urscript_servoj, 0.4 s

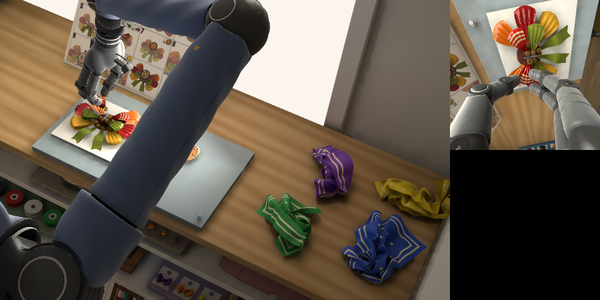R joints 121 10 -117 101 -56 30 17, 706 124 97, -8 13 -99, -97 23 11, 16, tips 0 -21 177, 15 16 179, -15 20 178. Torso joints 556. Camera -436 -730 1416, 63 27 -73, 47 -88 8
servoj([2.1120, 0.1820, -2.0370, 1.7570, -0.9698, 0.5282, 0.2974])
rq_move(228)
set_thumb([0.000, -0.021, 0.177])
set_index([0.015, 0.016, 0.179])
set_middle([-0.015, 0.020, 0.178])
set_torso([0.556])

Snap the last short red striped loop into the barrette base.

servoj([2.1026, 0.1705, -2.0420, 1.7513, -0.9585, 0.5181, 0.3216])
rq_move(252)
set_thumb([0.000, -0.017, 0.176])
set_index([0.015, 0.011, 0.177])
set_middle([-0.015, 0.017, 0.177])
set_torso([0.554])
